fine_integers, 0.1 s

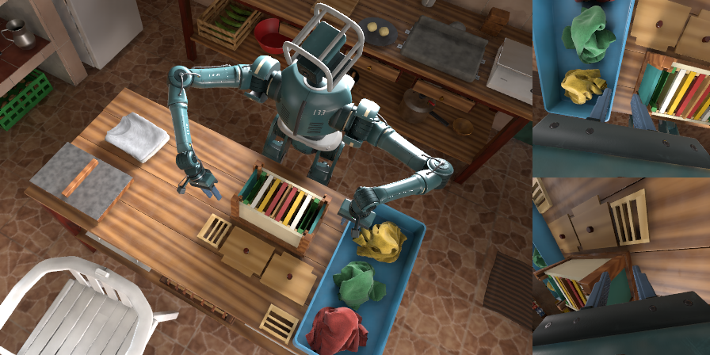R 490 -175 167, 1 50 -87, 0 -87 -50, 40. L 402 334 302, -1 0 -100, -1 -100 0, 36. Base. Camera 1020 252 1548, -45 -18 -88, -47 88 6
48964,-17489,16718,-26180,79,-68,4035,40155,33442,30230,-31383,193,89,3570,0,0,0

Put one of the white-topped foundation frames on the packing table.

46588,-15972,19893,-27610,101,15,3535,40158,33453,30297,-31390,190,73,3570,-4,-17,0
